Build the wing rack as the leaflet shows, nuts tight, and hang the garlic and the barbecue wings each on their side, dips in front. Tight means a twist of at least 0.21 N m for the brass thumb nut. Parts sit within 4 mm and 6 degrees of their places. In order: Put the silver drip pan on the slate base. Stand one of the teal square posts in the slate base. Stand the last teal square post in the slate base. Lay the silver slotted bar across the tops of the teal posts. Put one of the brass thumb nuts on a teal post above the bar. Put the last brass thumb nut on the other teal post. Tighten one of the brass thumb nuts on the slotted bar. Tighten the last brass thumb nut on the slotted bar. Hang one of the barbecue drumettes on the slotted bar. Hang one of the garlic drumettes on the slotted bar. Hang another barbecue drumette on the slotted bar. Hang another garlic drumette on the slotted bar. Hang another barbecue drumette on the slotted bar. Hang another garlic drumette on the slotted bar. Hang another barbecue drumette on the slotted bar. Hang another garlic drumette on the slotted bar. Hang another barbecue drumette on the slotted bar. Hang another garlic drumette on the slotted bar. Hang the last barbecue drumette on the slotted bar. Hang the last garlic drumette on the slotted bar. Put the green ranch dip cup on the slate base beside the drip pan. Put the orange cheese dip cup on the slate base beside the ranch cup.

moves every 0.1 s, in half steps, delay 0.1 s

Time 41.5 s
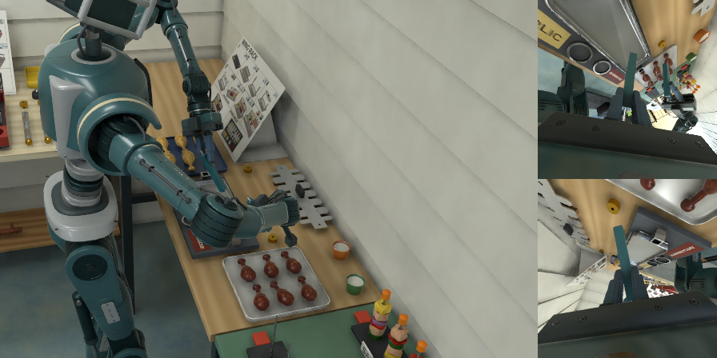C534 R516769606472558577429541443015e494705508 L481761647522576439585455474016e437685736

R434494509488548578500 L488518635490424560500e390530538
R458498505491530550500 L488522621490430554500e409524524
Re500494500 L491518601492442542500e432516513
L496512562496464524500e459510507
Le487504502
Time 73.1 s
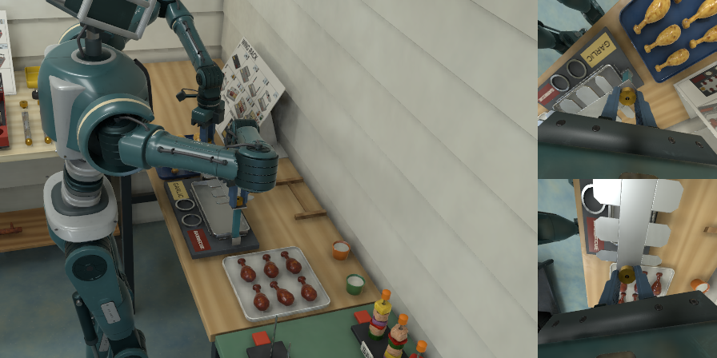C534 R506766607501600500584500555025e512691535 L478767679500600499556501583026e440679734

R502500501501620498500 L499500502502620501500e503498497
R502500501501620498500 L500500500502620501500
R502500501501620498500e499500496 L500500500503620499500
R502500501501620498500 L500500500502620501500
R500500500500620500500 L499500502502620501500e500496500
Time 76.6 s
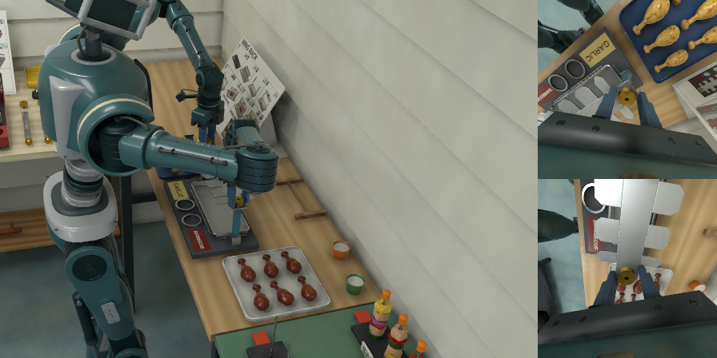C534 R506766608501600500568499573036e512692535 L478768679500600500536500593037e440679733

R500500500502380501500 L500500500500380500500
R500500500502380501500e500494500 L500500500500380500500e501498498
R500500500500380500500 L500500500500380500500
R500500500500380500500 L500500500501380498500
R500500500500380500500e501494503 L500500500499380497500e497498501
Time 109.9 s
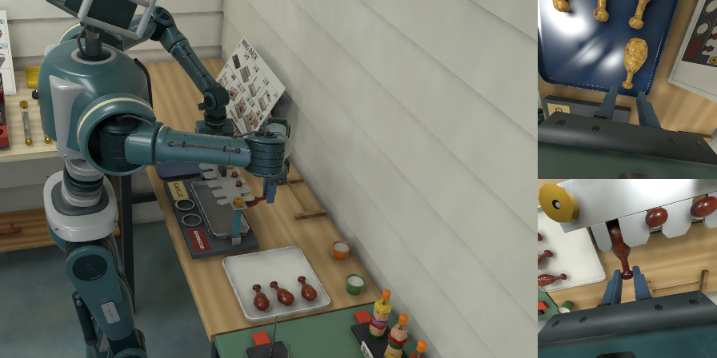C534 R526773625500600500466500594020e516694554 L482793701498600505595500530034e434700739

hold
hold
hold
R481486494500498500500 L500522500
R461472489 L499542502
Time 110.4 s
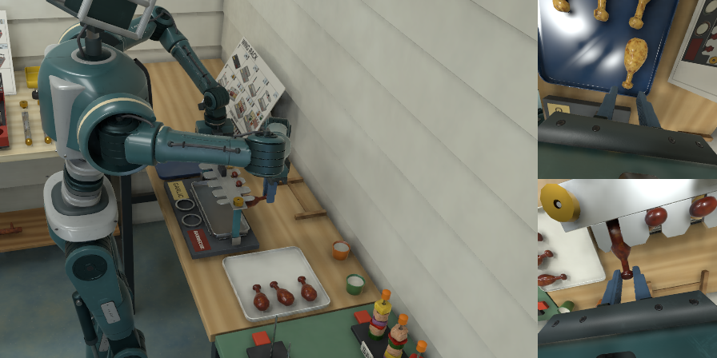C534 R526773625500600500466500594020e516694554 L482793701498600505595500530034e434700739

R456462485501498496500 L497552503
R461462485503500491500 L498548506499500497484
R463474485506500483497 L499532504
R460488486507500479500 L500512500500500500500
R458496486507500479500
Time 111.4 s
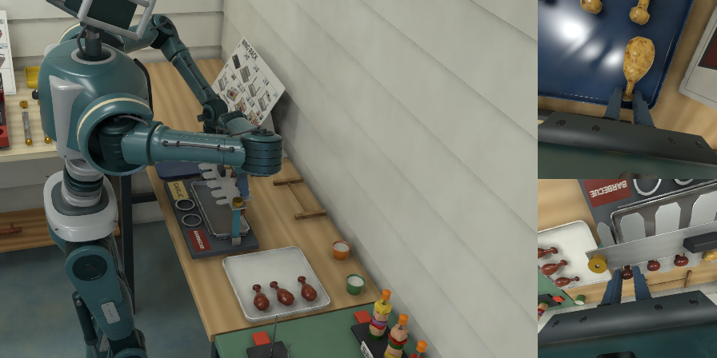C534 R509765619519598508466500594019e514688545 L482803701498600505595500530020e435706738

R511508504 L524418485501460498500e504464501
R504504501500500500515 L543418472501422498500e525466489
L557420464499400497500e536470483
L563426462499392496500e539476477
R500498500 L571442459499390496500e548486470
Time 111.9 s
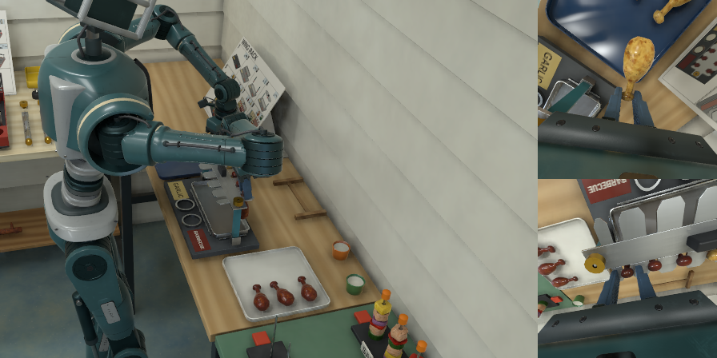C534 R510766620519598507466500594033e515689546 L491783696498600504563499577020e438698737

R501494498 L579458453497390497500e561492457
R497480497 L584484446495390496500e565504450
R494464498500506500500 L576504445496396494500e562514447
R495448496506542502500e494470494 L526512450497430497500
R500438494509580505500e494468494 L477508456499468497500
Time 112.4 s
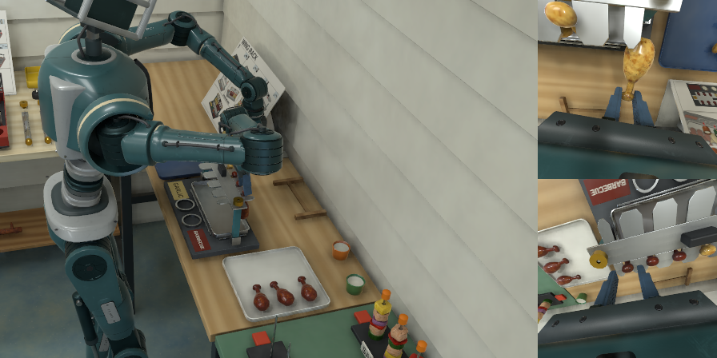C534 R510761619519598507470499595034e514687545 L511777683499600500473500596020e453697726

R503434486510602508500e492470487 L467504474501490498500
R504436476512608508500e488474479
R511444461511612506500e485478463
R514456448509612503500e482484454
R515474437510610501500e478494446
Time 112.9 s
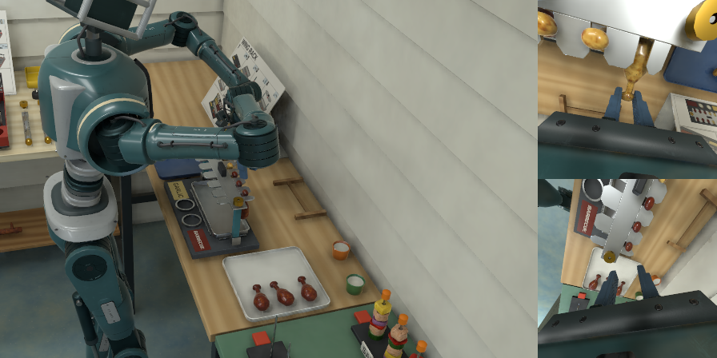C534 R511745613517599500560490579034e511679540 L506777678500600500465500594020e454697725

R517490432508610501500e477500444
R518510430509610499500e476508445
R516526434508610496500
R514540439506612496500
R512548447506612496500
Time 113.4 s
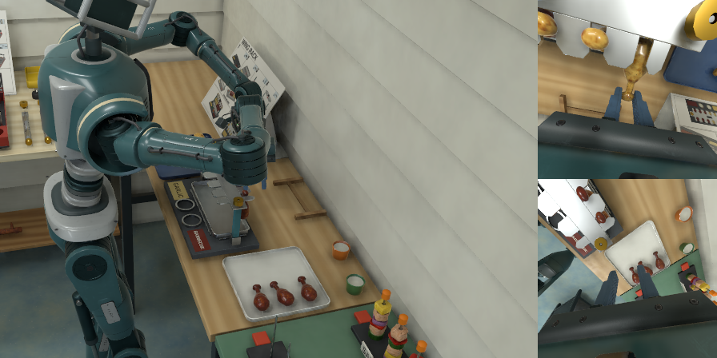C534 R516746595514599494598485490034e505680525 L506777678500600500465500594020e454697725

R512554453506610494500e488524473
R510558457505610491500e491522478
R510560459504610489500e493526483
R508562463502610488500e498528489
R507564467503610486500e499528491
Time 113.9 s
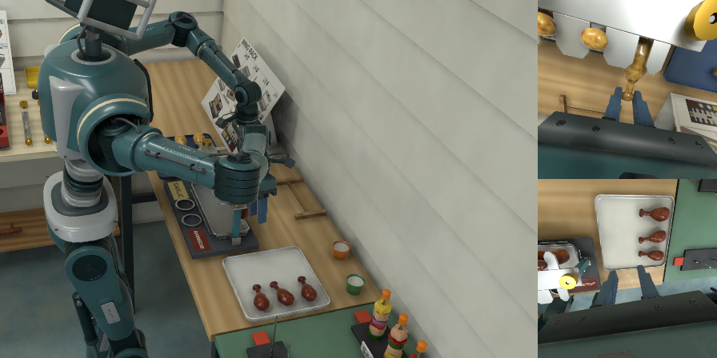C534 R518761583511599487542483411034e503687518 L506777678500600500465500594020e454697725

R507564468501610484500e500528494
R507566468501612484500e501534498
R506564470502610482500e501532498
R505566472501610479500e501530503
R505566472499608478500e502532505
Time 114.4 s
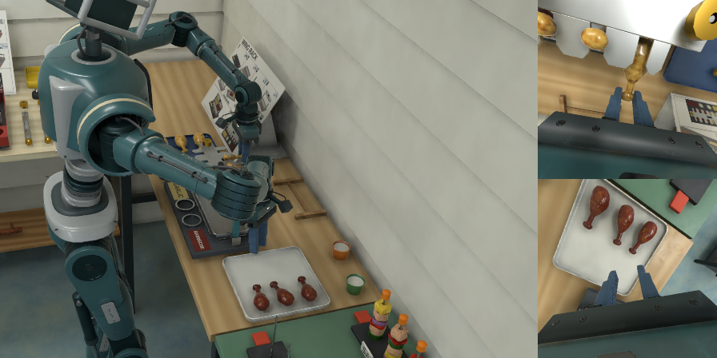C534 R520778575508598480445488417034e503695517 L506777678500600500465500594020e454697725

R505564472499606478500e502532505
R506558477499598478500
R503538486498562487500
R501512496500522494500
hold
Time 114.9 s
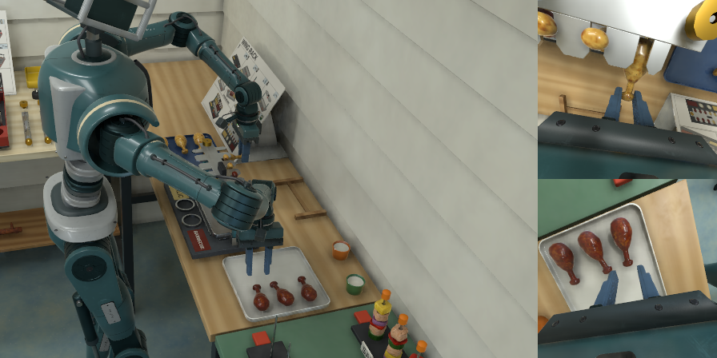C534 R522792569505596474402500479034e503703519 L506777678500600500465500594020e454697725

hold
hold
hold
R501520492 L481488494
R501540485500502500500 L463476485502500501500
R499550483 L463462485
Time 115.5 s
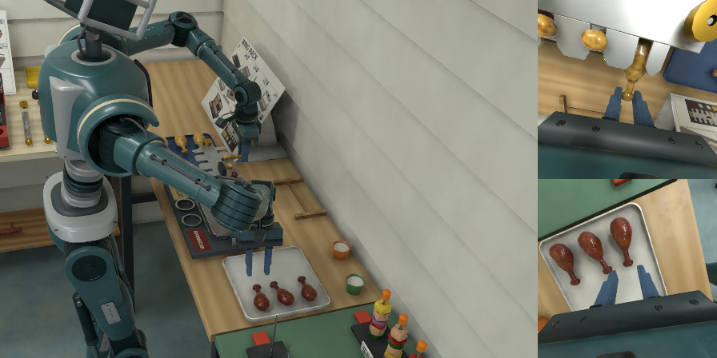C534 R522793569506597475402500478034e503704519 L505777678500600500465500594020e453697726

R501546485500502500483 L472456488
R503530491 L476458490503500491497
R501514496 L472468488507500479500
L467482487510500472500
L464492488512500472500e486482510
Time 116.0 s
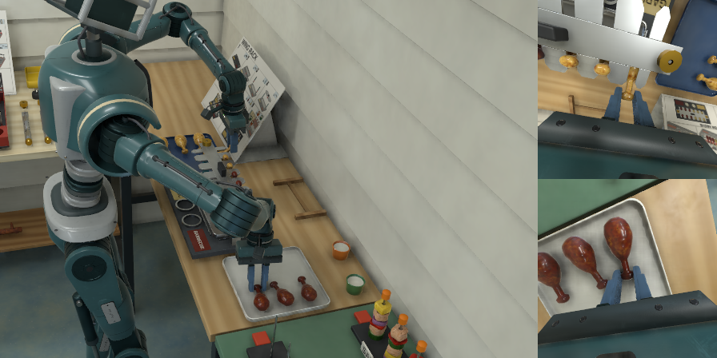C534 R522803566505597474402500480021e503708519 L497768675505600503465499594020e449691729

L464498488511500474500
R500498500 L468500487508500477500
R500476500 L480502491505500487500
R500450500
R502428501 L504504501
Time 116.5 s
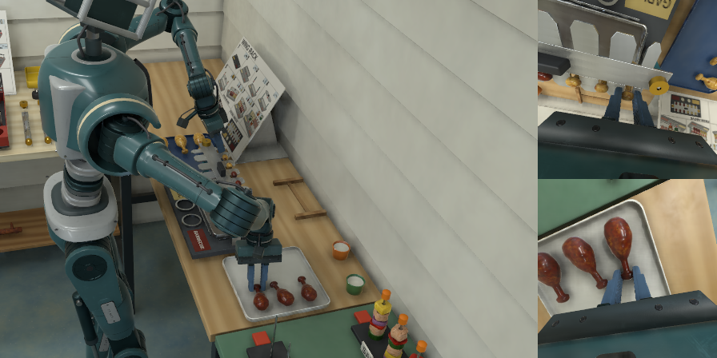C534 R522801566505597474402500480020e503707519 L489766671529595511465499594020e446689731

R502418501 L511508504
R500422500e491464484
R500436500 L506504502500500500515
R500462500
hold
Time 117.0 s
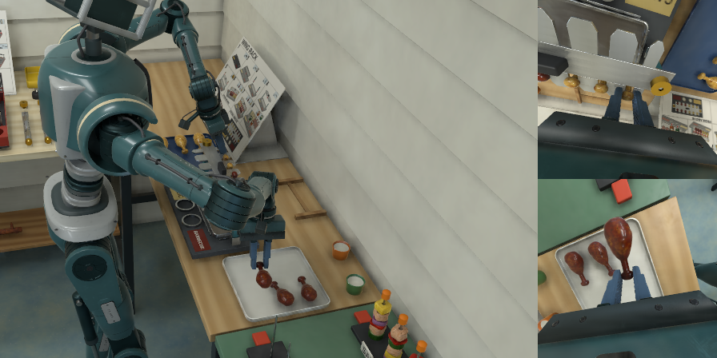C534 R522782566506597475402500480020e500699513 L490767672529595511465499594020e447690731

hold
hold
L497498501
L497494501
L494480498
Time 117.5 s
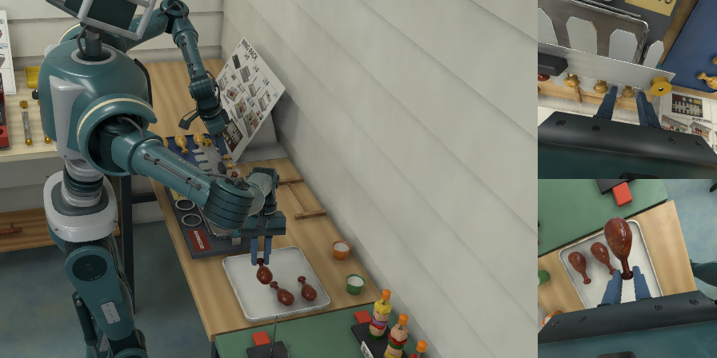C534 R522780566505597474402500480020e499698513 L490767672529595511465499594035e447690731

L491466495
L493446496e491464501
L496432499
L500438500
L500456500
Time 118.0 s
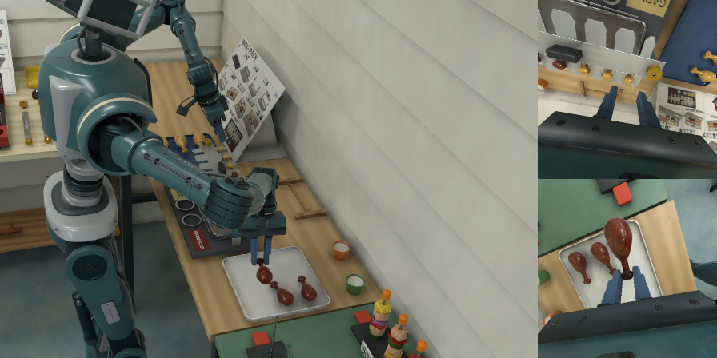C534 R522780566505597474402500480020e499698513 L489754671529595511465499594035e444683731

L500476500
L500492500
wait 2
L500500500
B499499501
B497496507
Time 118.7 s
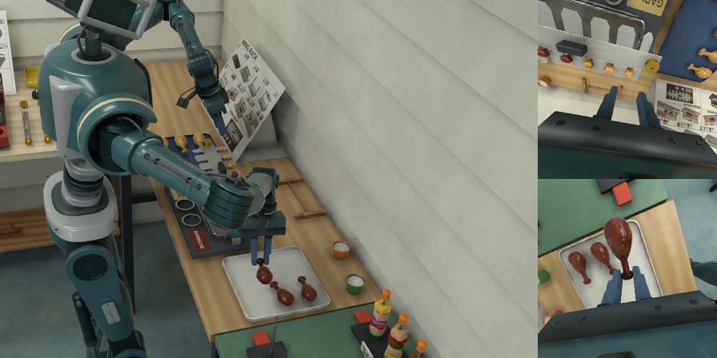C534 R522780566505597474402500480020e499698513 L489750671529595511465499594035e443680732

B492489518
B487481531
B482474542
B479470551
B478467556
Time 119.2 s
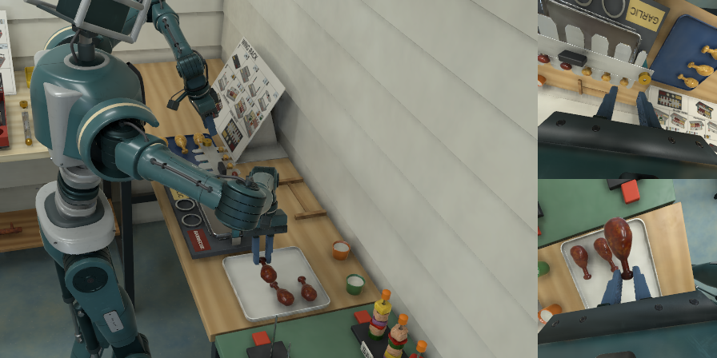C534 R523780567508597475405500470020e505698513 L480750669527595514456499590035e431680726

B478465557
B478466555
B480470550
B483476541
B488482530
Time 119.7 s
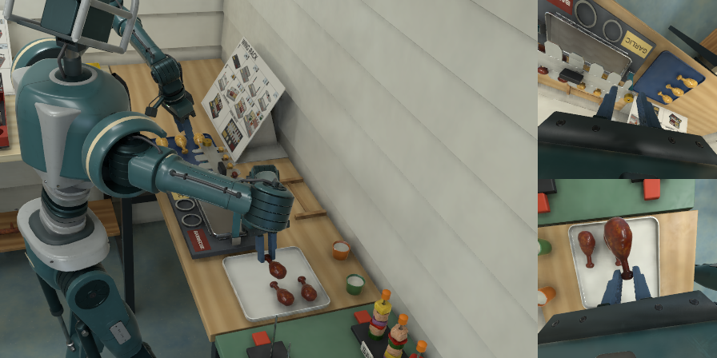C534 R526780570513597477412500452020e519698514 L463750661524595520439499579035e404680708

B493490517
hold
hold
hold
hold
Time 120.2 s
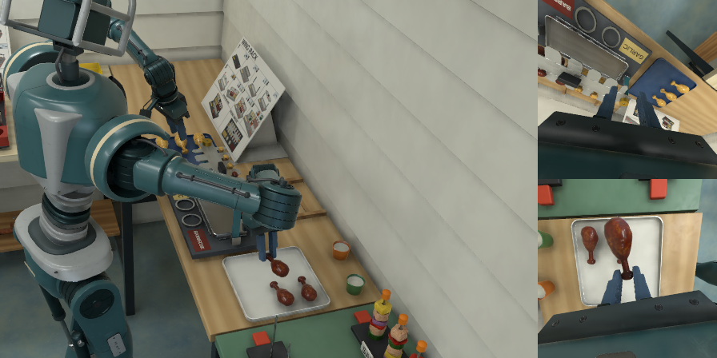C534 R527780572514597478414500448020e523698514 L460750660523595520436499577035e397680701

hold
hold
hold
R467494516499486502500 L501512534509524511500
R433488534498470506500 L501528570519552524500
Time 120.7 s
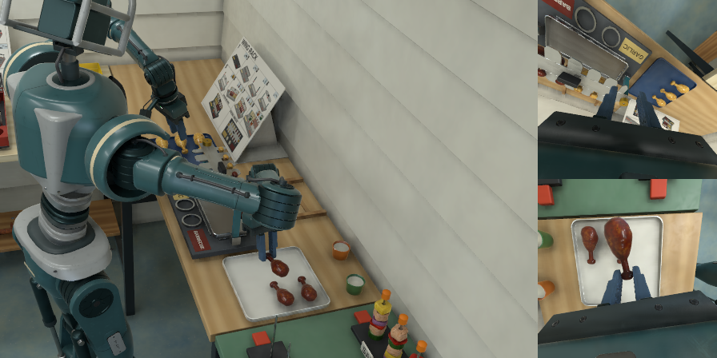C534 R526780572514597478415500448020e523698514 L460750660523595521437498578035e397680701

R407482551497458508500 L500544599522572535500
R394480557499452510500e515496575 L499556609524584542500e490506503
R387478559500448513500e515494592 L501566610522588546500
R385478558500448513500 L502572606520590547500
R385478560501448511500 L499580601517590550500
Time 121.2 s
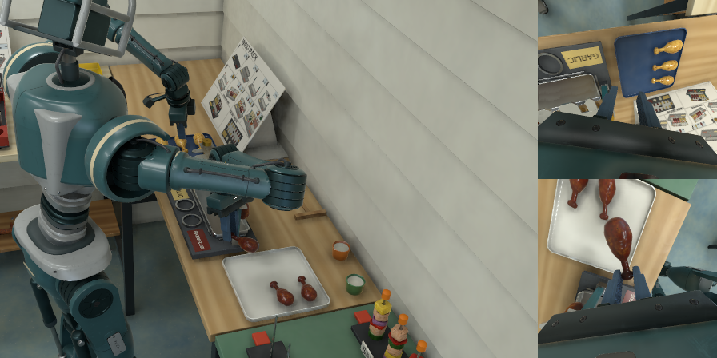C534 R500775585514597482444493418020e527698530 L460764687507595529508471595035e394683702

R386480561502448511500 L498584599512590551500
R386480561504448514500 L498588592510588552500e538546494
R386480563504450514500 L500590587505586553500e541556491
R388482569506450515500 L500584574502576549500
R394488576506450515500 L499568559501562540500e532558488
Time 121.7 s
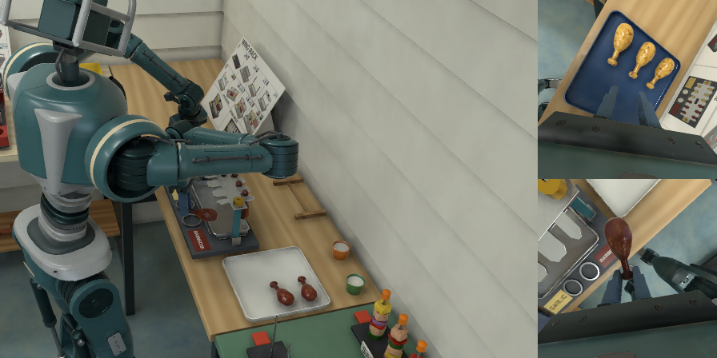C534 R469770602510599490488492401020e524699561 L460787712489592538583487555035e403693701

R420498585508450513500 L500540532500538523500
R455510595508452513500e470508557
R512520589508460513500e491504514
R562524572505472510500
R586516551504486506500
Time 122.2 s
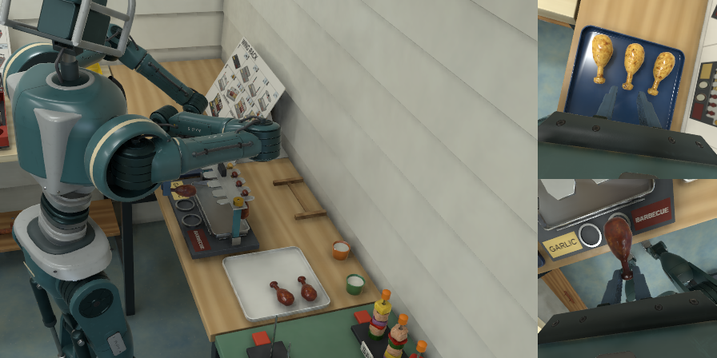C534 R456771622502600498528497404020e516701581 L460794718485590541594500535035e407701699

R579508533
R549502519 L500500500
R519500506
hold
R502500501501500498500
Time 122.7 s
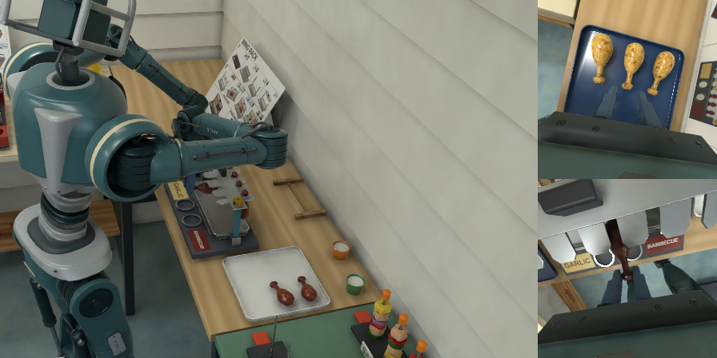C534 R471773630500600499534500406020e519702574 L460794717485590541594500535035e407701699

hold
hold
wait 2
L501500503
hold
hold
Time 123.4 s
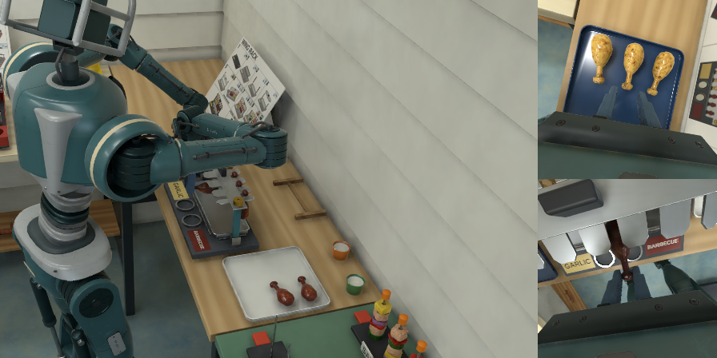C534 R471773630500600500534500406020e519702575 L460794718485590541594500535035e407701699

hold
R519486506502498501500 L497520508
R537470515 L494538517
R545460517501500504500 L493548521499502502500
R539462515499500510500 L494544519500502500483
R540474514494500517500 L496528511
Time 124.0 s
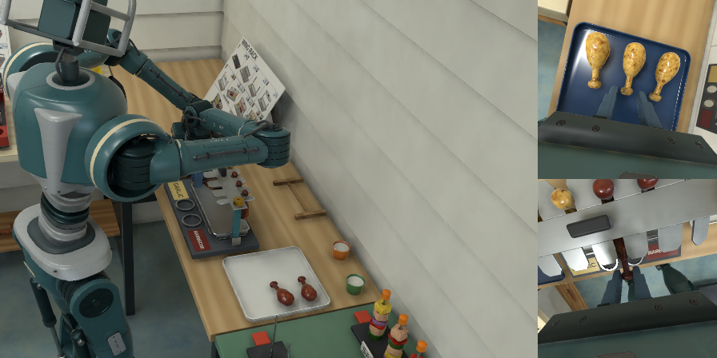C534 R477768632499600500535501406020e521699572 L459800721485590541594500534035e408705699

R542488514490500522500 L499510504
R542498514492500523500 Le496508501
R537502515494500517500
R524502510497500509500
L498500499
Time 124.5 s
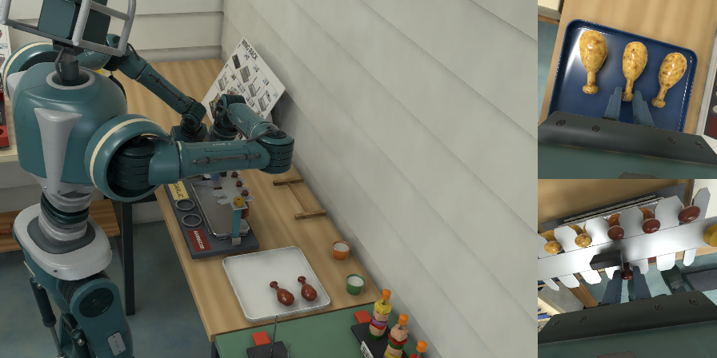C534 R487765635481598494535501406020e522701568 L459803722485590541594500534020e407708698

R494504498 L498474499e487490508
R487508495 L500440494499504502500e474472514
R487506495 L500416468498522506500e473450516
R494504498500500500514 L499412436494544511500e474438514
L498418413491558514500
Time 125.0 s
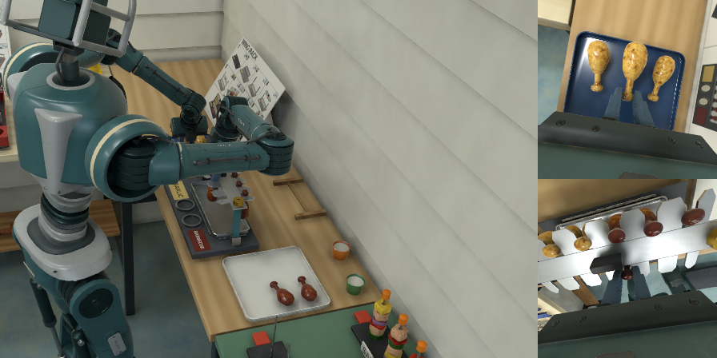C534 R487766635480598494535501406020e522702568 L458793719486590541596502528020e403703701

L497430398488562517500
R500498500 L496448387486564516500
R502494501 L496464376484564516500
R504480501 L495482372482564515500e520480492
R506464500498504499500 L495492367480564514500e532486488
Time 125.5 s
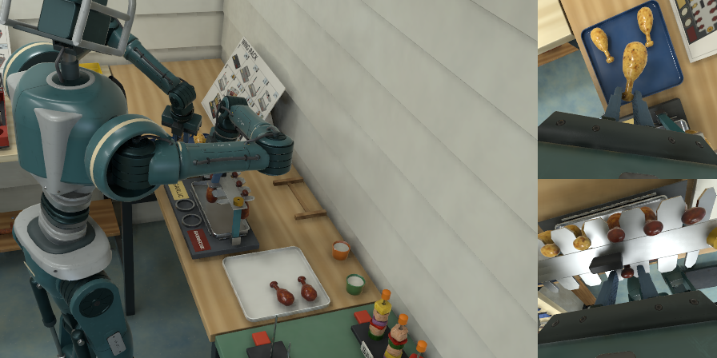C534 R487766635480598494534501406034e522702568 L457777692497593536595514472020e400691702

R509438492495516496500 L493498365477564513500e534494486
R513418481491528490500 L493498365475562511500
R525412451487540487500 L493494365473562510500
R541422423486546485500 L495488367471560509500
R558460397487550483500 L509484381472552507500
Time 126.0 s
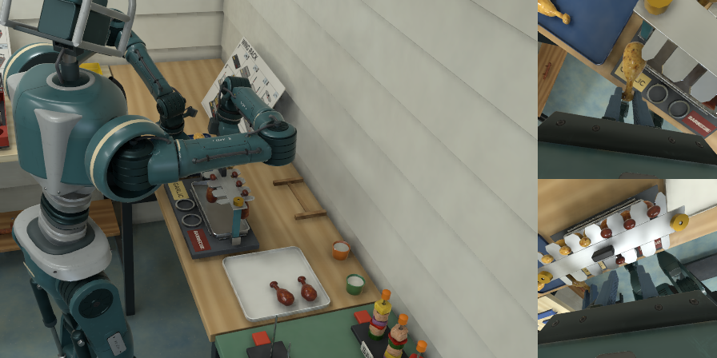C534 R490749631484598492516494401034e523692564 L456775657502599517562512422020e409689698

R566500387487550483500e516482396 L528484406477542507500
R568536388487550483500e511498394 L551488456486524504500
R568558394487550481500 L562496498
R565578404490550480500 L542500512
R561586413492550480500 L516500508498500499500
